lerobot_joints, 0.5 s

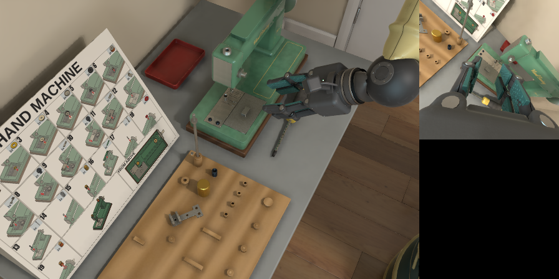R joints 132 11 47 116 63 64 99, 765 30 174, 76 -15 -63, 8 -94 32, 41. Torso joints 530. Base. Camera 727 605 840, 17 -54 -82, -96 -29 -1
{"j1.pos": 131.6, "j2.pos": 10.7, "j3.pos": 47.3, "j4.pos": 115.9, "j5.pos": 62.9, "j6.pos": 64.0, "j7.pos": 98.6, "grip.pos": 37, "t1.pos": 529.8, "forward.pos": 0.0, "left.pos": 0.0, "turn_left.pos": 0.0}

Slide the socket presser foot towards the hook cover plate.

{"j1.pos": 120.4, "j2.pos": 10.5, "j3.pos": 41.0, "j4.pos": 115.3, "j5.pos": 35.2, "j6.pos": 79.1, "j7.pos": 131.7, "grip.pos": 37, "t1.pos": 530.0, "forward.pos": 0.0, "left.pos": 0.0, "turn_left.pos": 0.0}
